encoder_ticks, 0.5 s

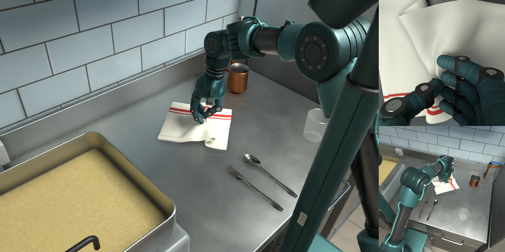R joints -75 36 82 -12 56 -47, 144 640 49, -9 10 -99, -67 73 14, 0, tips 0 -7 142, 35 3 143, 12 6 145, -12 5 144, -35 3 143. Camera -486 67 697, 54 55 -64, 73 -68 4
1195,2460,2987,1911,2690,1514,0,0,-7,142,35,3,143,12,6,145,-12,5,144,-35,3,143

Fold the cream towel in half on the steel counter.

1243,2426,3054,1884,2651,1484,0,0,-2,140,35,2,143,12,1,142,-12,0,141,-35,3,143
